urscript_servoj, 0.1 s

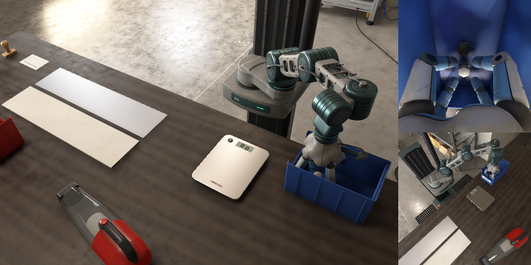R joints -67 21 49 40 82 93 8, 477 434 43, -3 4 -100, 72 -69 -5, 47, tips 0 -33 157, 33 0 157, 0 33 158, -33 0 158. Torso joints 590. Camera 1167 551 883, -55 -44 -71, -57 82 -6
servoj([-1.1741, 0.3694, 0.8596, 0.6963, 1.4260, 1.6251, 0.1466])
rq_move(180)
set_thumb([0.000, -0.033, 0.157])
set_index([0.033, 0.000, 0.157])
set_middle([0.000, 0.033, 0.158])
set_ring([-0.033, 0.000, 0.158])
set_torso([0.590])

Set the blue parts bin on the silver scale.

servoj([-1.1007, 0.2779, 0.7304, 0.7840, 1.2877, 1.6313, 0.2238])
rq_move(179)
